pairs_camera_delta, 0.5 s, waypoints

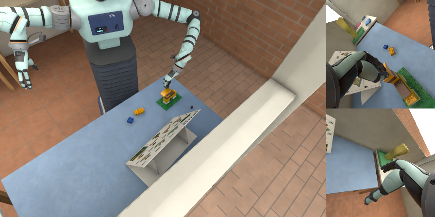R -536 -128 854, -5 55 83, 2 83 -55, 81, tips 13 -10 103, 18 89 104, 3 89 105. L 28 -146 1283, -6 55 83, 70 -57 43, 7, tips 14 -29 105, 18 -47 105, 4 -51 106. Camera 1156, 6 -55 -83

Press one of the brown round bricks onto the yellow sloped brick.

R: position x=+0 y=+0 z=+0 rotation rx=+0.3 ry=+0.0 rz=+0.0 thumb thumb_x=+0 thumb_y=+0 thumb_z=+0 | L: position x=+0 y=+2 z=+2 grip=-7 thumb thumb_x=+0 thumb_y=-7 thumb_z=-2 index index_x=+0 index_y=+3 index_z=+0 middle middle_x=+0 middle_y=+5 middle_z=-2
